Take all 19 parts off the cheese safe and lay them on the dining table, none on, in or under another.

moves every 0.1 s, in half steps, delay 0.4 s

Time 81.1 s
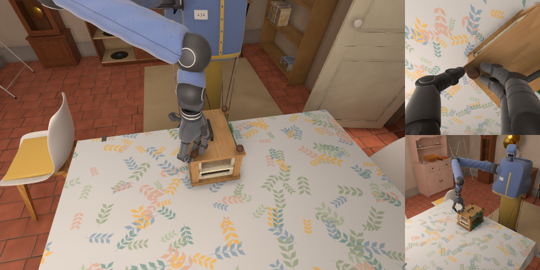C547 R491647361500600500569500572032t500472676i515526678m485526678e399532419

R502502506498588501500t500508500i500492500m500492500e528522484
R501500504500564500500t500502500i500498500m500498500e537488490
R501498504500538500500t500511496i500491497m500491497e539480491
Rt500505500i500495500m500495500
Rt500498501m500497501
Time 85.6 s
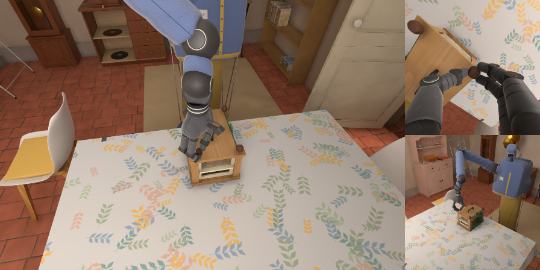C547 R498639354500600500427500432016t500481676i515519678m485518677e419504424

R533552472498588501500
R532558475498586501500
R530562475498588501500
R523564480498588501500
R520566483498588501500
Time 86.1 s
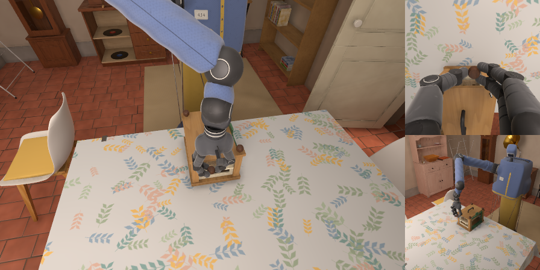C547 R508651344500600501400500505016t500481676i515519678m485518677e428522415

R517566488496586501500e559598476
R516570491496586501500e563586481
R512578492498584501500
R510582492498574501500
R506578498498550501500
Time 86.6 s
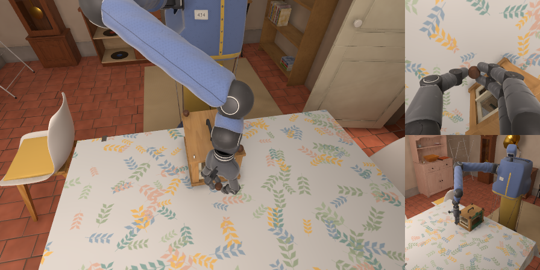C547 R515668337500600501435499576016t500481676i515519678m485518677e434542409

R503564501497524499500
R499546504
R499530504t500510497i500490497m500494499
R499516504500500500500t500503499i500497499m500498500
R501504504t500499500i500501500m500501500
